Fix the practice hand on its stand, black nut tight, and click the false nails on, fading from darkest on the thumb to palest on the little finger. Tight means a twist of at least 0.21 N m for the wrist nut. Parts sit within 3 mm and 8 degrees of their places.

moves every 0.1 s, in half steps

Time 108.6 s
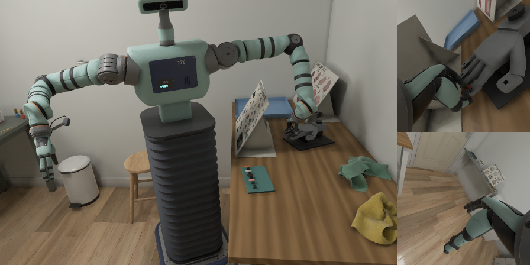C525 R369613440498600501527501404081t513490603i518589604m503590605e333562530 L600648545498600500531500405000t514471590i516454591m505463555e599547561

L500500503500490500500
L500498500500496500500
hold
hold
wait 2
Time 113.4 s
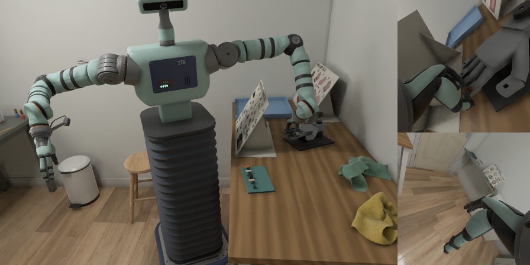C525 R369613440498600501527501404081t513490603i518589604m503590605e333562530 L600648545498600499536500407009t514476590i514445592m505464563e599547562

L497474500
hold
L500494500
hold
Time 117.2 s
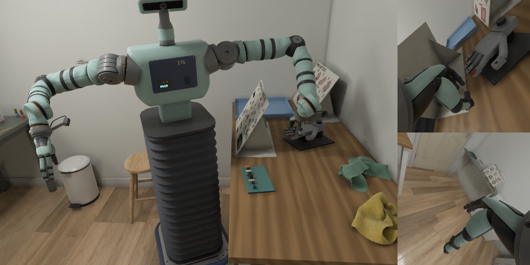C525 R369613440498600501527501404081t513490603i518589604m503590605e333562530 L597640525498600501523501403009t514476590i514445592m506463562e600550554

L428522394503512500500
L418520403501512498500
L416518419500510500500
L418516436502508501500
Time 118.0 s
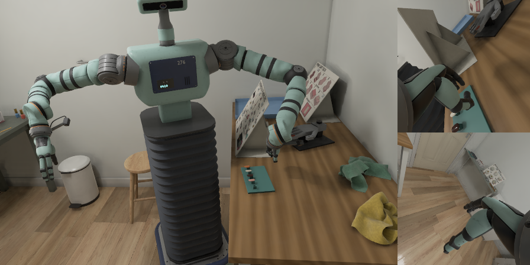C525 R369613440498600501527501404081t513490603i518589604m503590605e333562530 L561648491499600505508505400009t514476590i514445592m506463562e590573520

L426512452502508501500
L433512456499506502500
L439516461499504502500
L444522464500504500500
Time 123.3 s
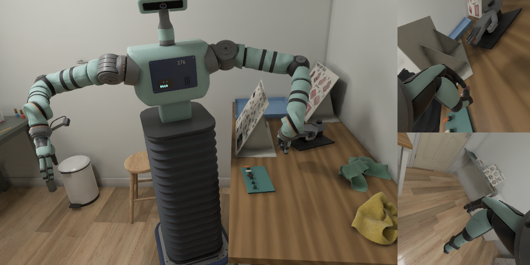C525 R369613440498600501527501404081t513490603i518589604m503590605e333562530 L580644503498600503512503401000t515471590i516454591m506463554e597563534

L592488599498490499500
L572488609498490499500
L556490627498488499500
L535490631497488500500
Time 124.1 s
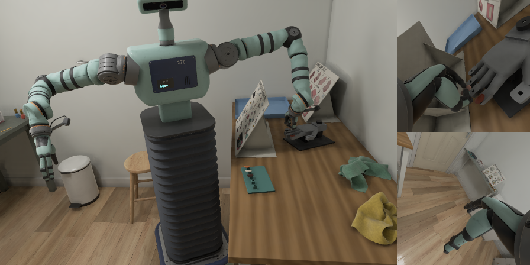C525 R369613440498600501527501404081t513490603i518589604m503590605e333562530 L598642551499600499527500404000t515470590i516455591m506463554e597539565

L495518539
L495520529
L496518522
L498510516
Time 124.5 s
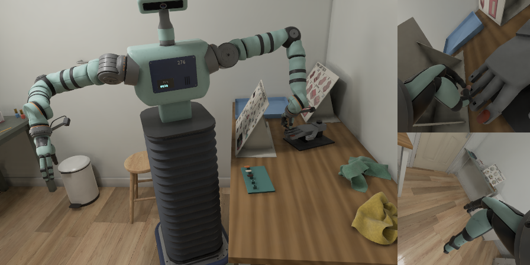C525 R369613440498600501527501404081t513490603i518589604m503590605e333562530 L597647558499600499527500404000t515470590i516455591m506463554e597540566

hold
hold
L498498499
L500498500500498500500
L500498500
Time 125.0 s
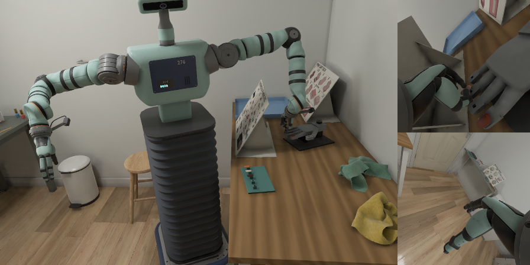C525 R369613440498600501527501404081t513490603i518589604m503590605e333562530 L597647559499600499528500404000t515470590i516455591m506463554e597540566

hold
hold
hold
L500498497
hold
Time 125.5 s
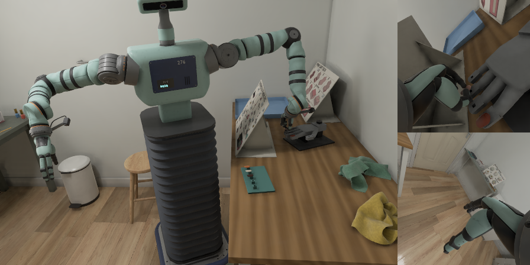C525 R369613440498600501527501404081t513490603i518589604m503590605e333562530 L597647558499600499528500404000t515470590i516455591m506463554e597540566

Lt500497499i501503498
hold
hold
L497500500500494500500
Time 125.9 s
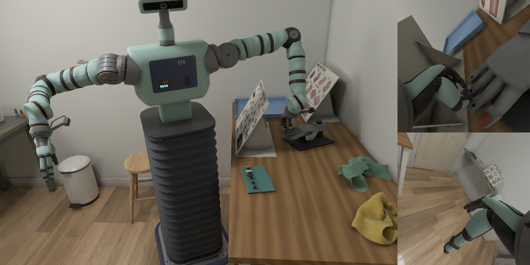C525 R369613440498600501527501404081t513490603i518589604m503590605e333562530 L596647558499600499529500404000t515470590i516455591m506463554e597540566

L496502499500490500500
L497502498500492500500
hold
hold
hold
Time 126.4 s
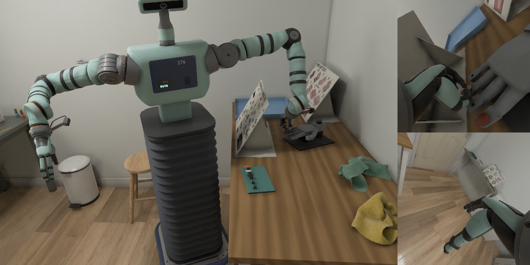C525 R369613440498600501527501404081t513490603i518589604m503590605e333562530 L596648558499600499533500406000t515470590i516455591m506463554e597541566

L500496500500498500500
L500498500500490500500
L498500499500490500500
L497504500500494500500
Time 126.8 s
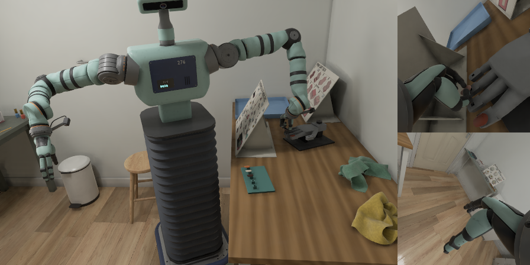C525 R369613440498600501527501404081t513490603i518589604m503590605e333562530 L596649558499600499538500408000t515470590i516455591m506463554e597541566

L500506500
L500508500
L500508500
L500508500
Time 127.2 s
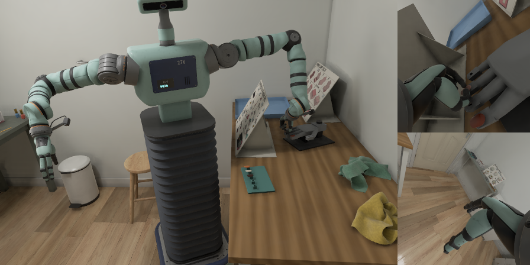C525 R369613440498600501527501404081t513490603i518589604m503590605e333562530 L596650558499600499539500408000t515470590i516455591m506463554e598543565

L500508500
L500498500
hold
hold
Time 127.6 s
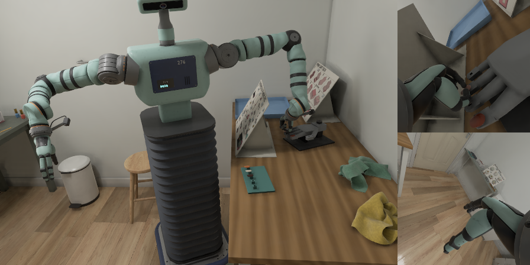C525 R369613440498600501527501404081t513490603i518589604m503590605e333562530 L596650558499600499539500408000t515470590i516454591m506463554e598543565

hold
hold
hold
L500502500
L500504500
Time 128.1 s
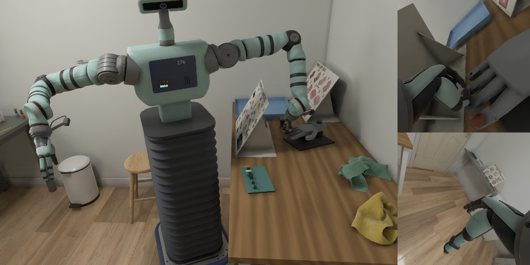C525 R369613440498600501527501404081t513490603i518589604m503590605e333562530 L596651558499600499539500408000t515470589i516454591m506463554e598543565

hold
hold
L502498501
hold
hold
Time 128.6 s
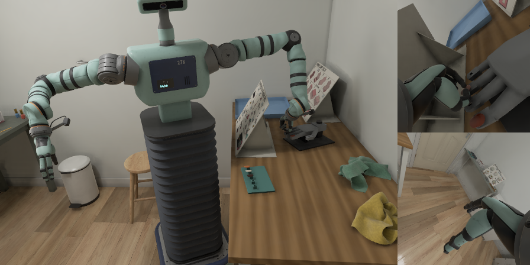C525 R369613440498600501527501404081t513490603i518589604m503590605e333562530 L596650558499600499539500408000t515470590i516454591m506463554e598543565

hold
L500498500
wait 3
Li500503499
L500500500t500499500i500502500
L500504500t500501500i501500500
Li500499500
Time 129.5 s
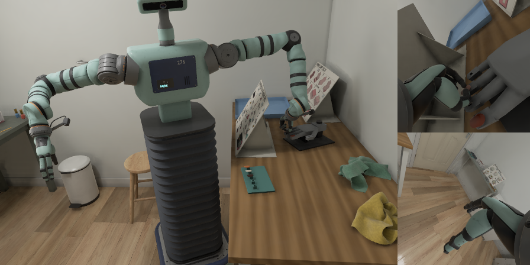C525 R369613440498600501527501404081t513490603i518589604m503590605e333562530 L596651558499600499539500408000t515471589i517455591m506463554e598543565

L501504498t500502500i500498500
Lt500503500i500497500
Lt500505501i500495501
Lt499509502i498489501m500500503
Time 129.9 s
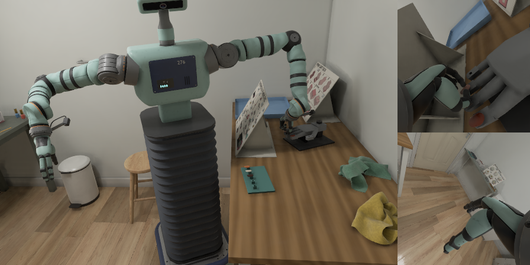C525 R369613440498600501527501404081t513490603i518589604m503590605e333562530 L596651558499600499539500408003t515473589i517452590m506463555e598544565

Lt499510503i498488502m500500505
Lt499509502i498488502m500501506
Lt499507502i499497501m500500505
Li500502500
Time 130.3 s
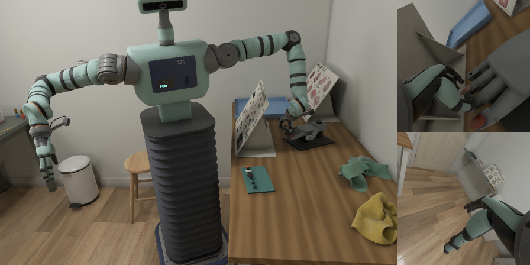C525 R369613440498600501527501404081t513490603i518589604m503590605e333562530 L596651558499600499539500408015t514480590i514441592m506464561e598544565

hold
Lt499504502i500502500
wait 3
L500498497t499503502
L500494497
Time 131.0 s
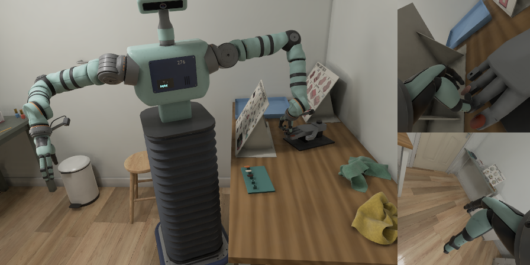C525 R369613440498600501527501404081t513490603i518589604m503590605e333562530 L596651558499600499539500408014t514480591i514443592m506463562e598543565

L501488498
L501478496
L501466493t501498500
L505458474500502500500t501496499
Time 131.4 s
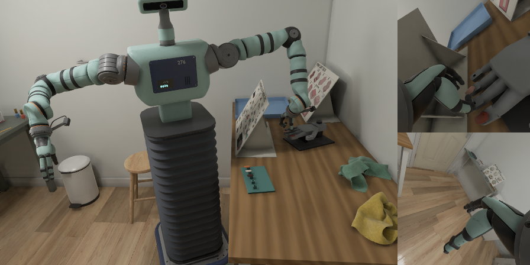C525 R369613440498600501527501404081t513490603i518589604m503590605e333562530 L596645556499600499539500408015t514481592i514443592m506463562e597540566

L510458445502506501500t501496499
L512472423502508501500t500497499
L511494410503508500500
L499508393503510500500
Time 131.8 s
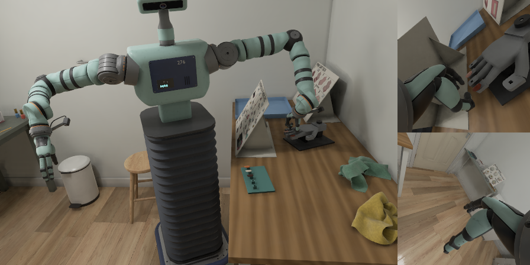C525 R369613440498600501527501404081t513490603i518589604m503590605e333562530 L598641538498600501533501406012t514478591i514443592m506463562e598543562

L480516378502514501500
L459518377503516500500
L436518380501516498500
L413516390500516500500
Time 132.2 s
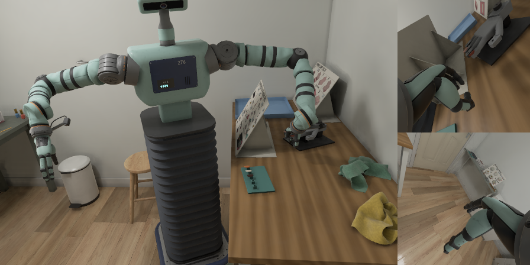C525 R369613440498600501527501404081t513490603i518589604m503590605e333562530 L588646511498600503521503402011t514478590i514443592m506463562e599559545

L392516404500516500500
L377516417503516500500
L368514428503514500500
L379516444500512500500
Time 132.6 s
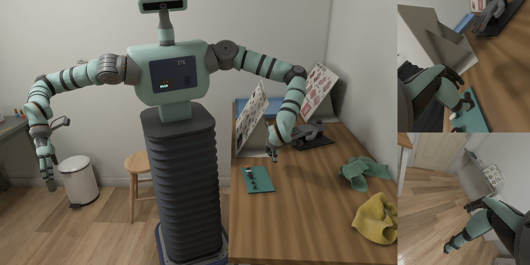C525 R369613440498600501527501404081t513490603i518589604m503590605e333562530 L560650493499600505510505401011t514478590i514443592m506463562e592573523

L397516460499510502500
L414518471500508503500
L428522475500506503500
L448522482499504502500
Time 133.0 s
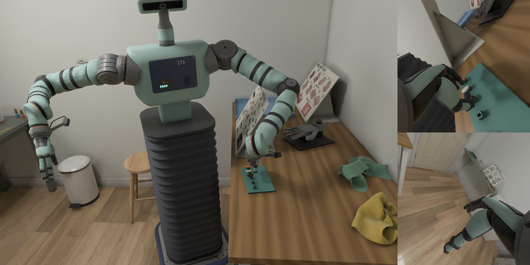C525 R369613440498600501527501404081t513490603i518589604m503590605e333562530 L542655486499600506504506400011t514478590i514443592m506463562e581582510

L469518488
L484510495500502500500
L494502501
hold
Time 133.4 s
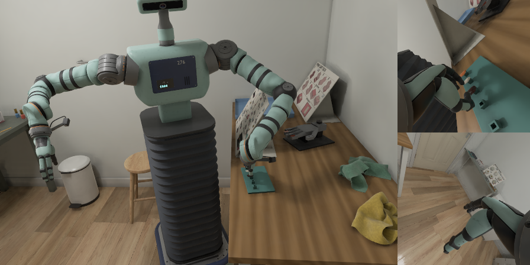C525 R369613440498600501527501404081t513490603i518589604m503590605e333562530 L538657484499600506503506400011t514478590i514443592m506463562e577584507

hold
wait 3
L502498504
hold
hold
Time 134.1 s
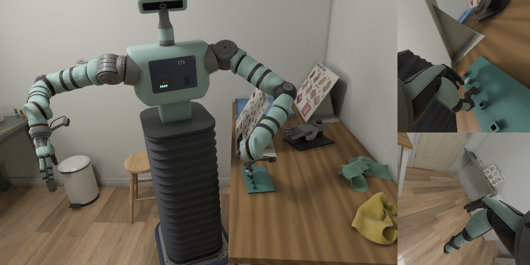C525 R369613440498600501527501404081t513490603i518589604m503590605e333562530 L538657484499600506503506400011t514478590i514443592m506463562e577584507

hold
L504506501
L507516501499500502500
L506520502
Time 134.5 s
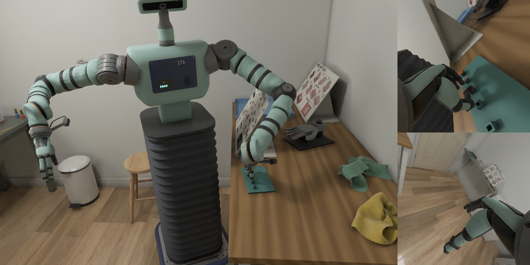C525 R369613440498600501527501404081t513490603i518589604m503590605e333562530 L539660484498600506503506400011t514478590i514443592m506463562e577585507

L503518502
hold
L500500503
hold
L502498501
Lt500499500i500503500
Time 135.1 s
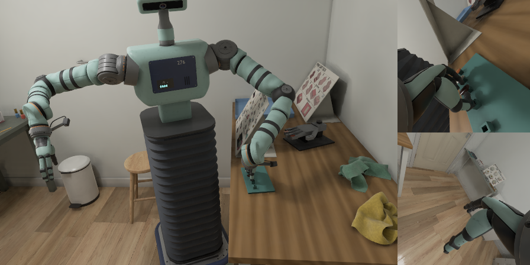C525 R369613440498600501527501404081t513490603i518589604m503590605e333562530 L539662484498600506503506400011t514478590i514443592m506463562e576587508

Lt500496500i500505500
hold
Li501505500
Lt501498500i501505500
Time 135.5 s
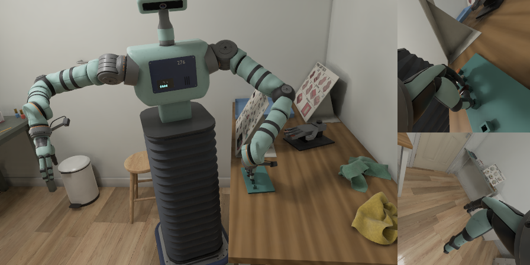C525 R369613440498600501527501404081t513490603i518589604m503590605e333562530 L539662484498600506503506400006t514474591i515448592m506463562e576586507

Lt501498500i501505500
Lt500501500i500501500
Lt500500499i500503498
Lt500498498i500504497m500500497
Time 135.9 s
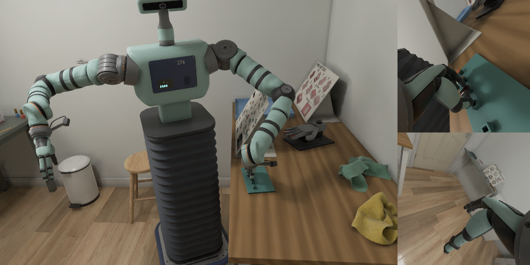C525 R369613440498600501527501404081t513490603i518589604m503590605e333562530 L539662484498600506503506400005t515474590i515450592m506463562e576586508

hold
Lt501496499i501505499
Li501504499m500500497
Lt500497499
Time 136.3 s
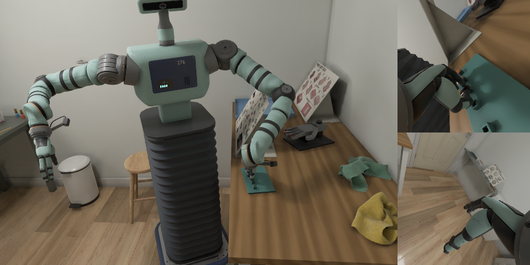C525 R369613440498600501527501404081t513490603i518589604m503590605e333562530 L539662484498600506503506400004t515474590i515451592m506463558e576586508

Lm500500497
Lm500500497
hold
L502496501
L502492501
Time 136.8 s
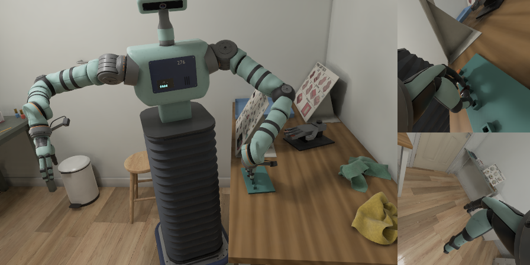C525 R369613440498600501527501404081t513490603i518589604m503590605e333562530 L539662484498600506503506400003t515473590i516451592m506463555e576586507

L502482501t500496499i500505498
L503474502
L511464509
L525454517500498500500
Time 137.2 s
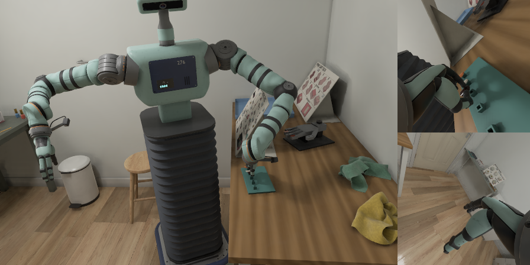C525 R369613440498600501527501404081t513490603i518589604m503590605e333562530 L540656485498600506503506400003t514474590i515452592m506463555e579583508

L555454527498496499500
L581460540498492499500
L602470548499490502500e555456576
L612480554499490502500e550456582
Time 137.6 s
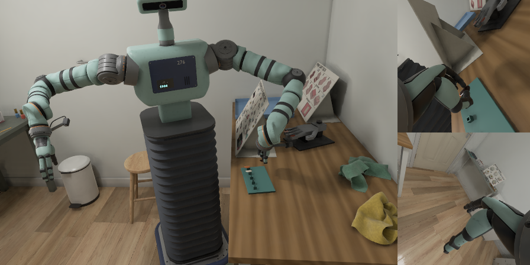C525 R369613440499600501527501404081t513490603i518589604m503590605e333562530 L557648493498600504508504400003t514474590i515452592m506463555e590573521

L611484556498490499500
L606486556498490499500
L610484567498488499500
L615484584498488499500
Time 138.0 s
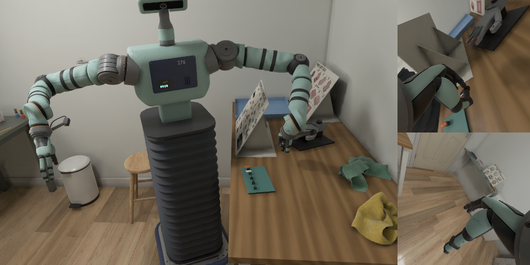C525 R369613440498600501527501404081t513490603i518589604m503590605e333562530 L582645506498600502517502401002t514473590i515453592m506463554e598562538

L613484593498488499500
L606486592498488499500
L588486586498490499500
L571486575498492499500
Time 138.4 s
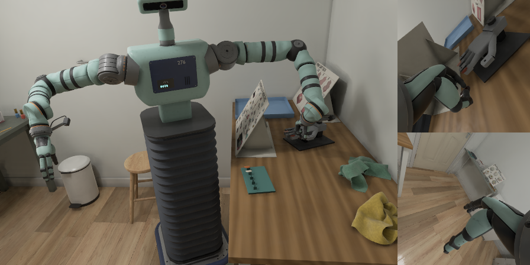C525 R369613440498600501527501404081t513490603i518589604m503590605e333562530 L605642526498600500526500403001t514472590i515453592m506463554e600551554

L556494561500494497500
L545504550500496497500
L535514537
L526520525500498500500
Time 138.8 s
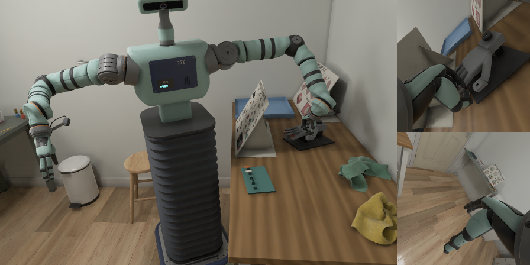C525 R369613440498600501527501404081t513490603i518589604m503590605e333562530 L615644538499600499529500404001t514472590i516453591m506463554e599548558

L518518519
L512512514
L507504508
L500500503
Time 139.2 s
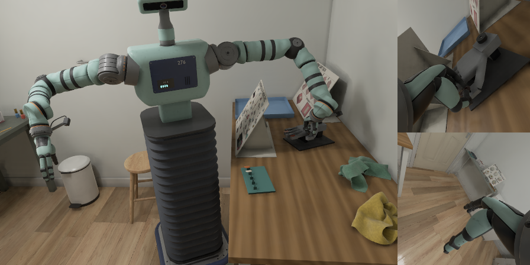C525 R369613440498600501527501404081t513490603i518589604m503590605e333562530 L619647541498600499530500404001t514472590i516453591m506463554e599550558

hold
hold
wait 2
L498496499
L497496498
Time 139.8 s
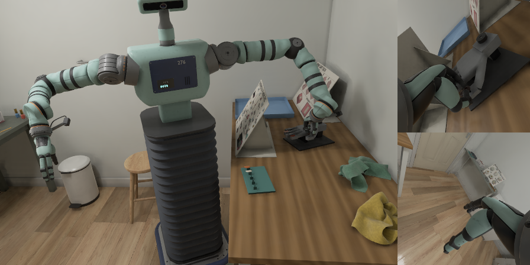C525 R369613440498600501527501404081t513490603i518589604m503590605e333562530 L619647541499600499529500404001t514472590i516453591m506463554e599550558

hold
hold
hold
L496504502500498500500
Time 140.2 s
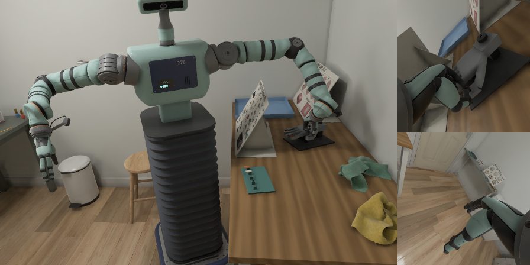C525 R369613440498600501527501404081t513490603i518589604m503590605e333562530 L618647540499600499530500405001t514472590i516453591m506463554e599550558

L494508505500496500500
L496504505
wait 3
L500498500
L500500500
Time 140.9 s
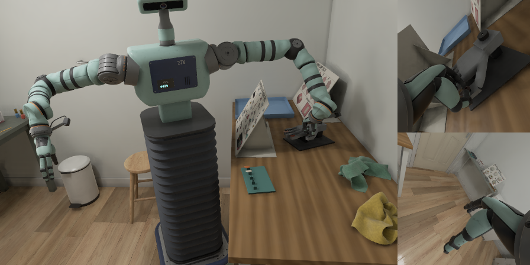C525 R369613440498600501527501404081t513490603i518589604m503590605e333562530 L618648541499600499531500405001t514472590i516453591m506463554e599551558

L500504500t501496499i501503499
L499506502
L499506502
L499506502
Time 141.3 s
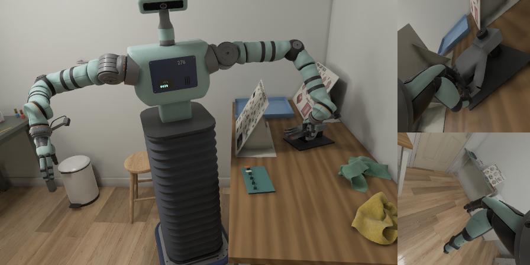C525 R369613440498600501527501404081t513490603i518589604m503590605e333562530 L617650541499600499531500405001t514472590i516453592m506463554e599552558

L499508502
L497510500
L500498500
hold
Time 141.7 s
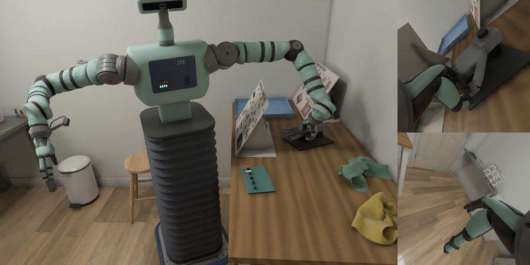C525 R369613440498600501527501404081t513490603i518589604m503590605e333562530 L617650541499600499531500405001t515472590i516454592m506463554e599553558

hold
hold
hold
hold
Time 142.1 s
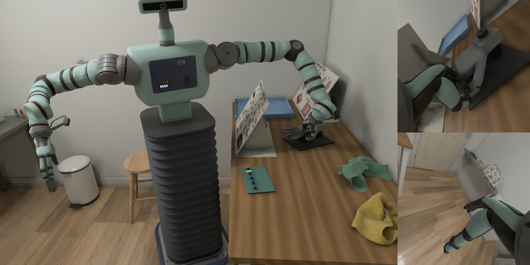C525 R369613440498600501527501404081t513490603i518589604m503590605e333562530 L617650541499600499531500405001t514472590i516454592m506463554e599553558

L499500502
L499502502
hold
hold
L500498500
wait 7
Lt501497498i500502499
L500500500t500499500i500501500
L500502500t500501500i500499500
